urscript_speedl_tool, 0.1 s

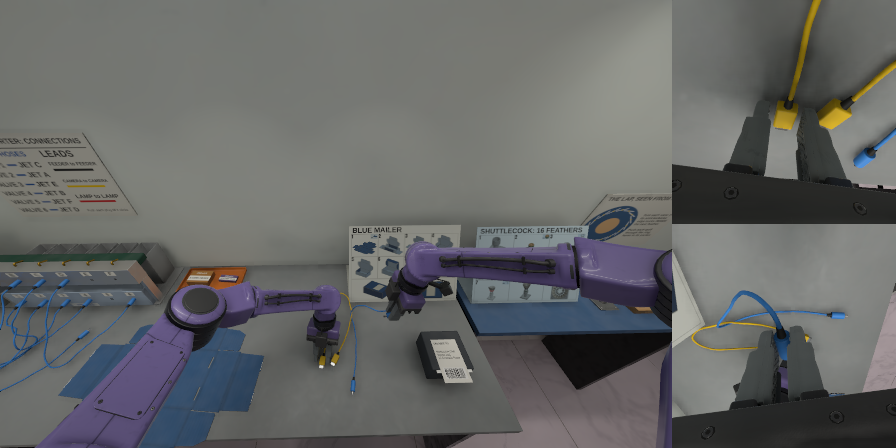R 157 570 333, -18 98 -2, 11 0 -99, 13. L -43 763 298, -6 93 -37, 99 0 -16, 26. Base. Head 0 38. Camera 786, 0 62 79, 100 0 0

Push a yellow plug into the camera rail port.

speedl(in_tool([0.000, 0.000, 0.000, 0.00, 0.00, 0.00]), a=5) # right
rq_move(254) # right
speedl(in_tool([0.007, 0.005, 0.022, 0.00, 0.00, 0.00]), a=5) # left
rq_move(183) # left
set_base([0.000, 0.000, 0.00])
set_head([0.00, 0.00])
